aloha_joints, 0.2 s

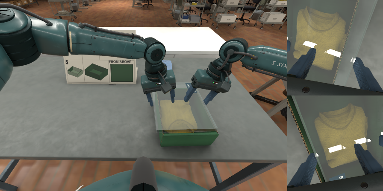R joints 90 53 -90 101 -81 80 -134, 465 -208 128, -1 24 -97, -1 97 24, 72. L joints 106 6 -111 83 113 -61 71, 462 -72 127, 0 -23 -97, -3 97 -23, 72. Torso joints 375. Base. Head 0 43. Camera 112 0 488, 73 0 -69, 0 -100 0
[1.845, 0.108, -1.933, 1.448, 1.978, -1.073, 1.238, 0.66, 1.573, 0.934, -1.573, 1.771, -1.405, 1.397, -2.334, 0.66, 0.375, 0.000, 0.000, 0.000, -0.002, 0.758]

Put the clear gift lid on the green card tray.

[1.824, 0.062, -1.925, 1.405, 1.975, -1.054, 1.242, 0.64, 1.573, 0.965, -1.592, 1.773, -1.395, 1.379, -2.377, 0.64, 0.375, 0.000, 0.000, 0.000, -0.001, 0.759]
